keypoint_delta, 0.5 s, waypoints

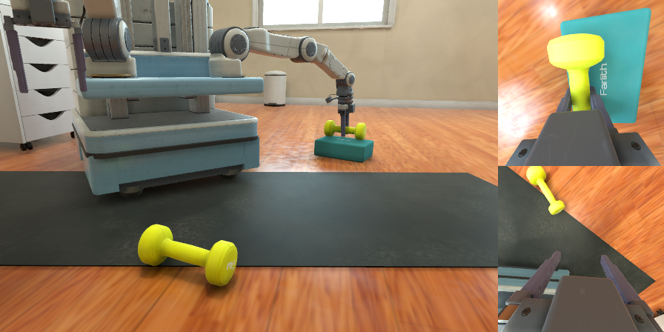R -349 23 585, 0 100 0, -86 0 -52, 80. L 450 271 1470, 10 99 7, -58 12 -80, 31. Camera 372, 0 28 96, 100 0 0

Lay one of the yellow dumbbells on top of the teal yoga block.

R500500500 L500503500492503489509499511
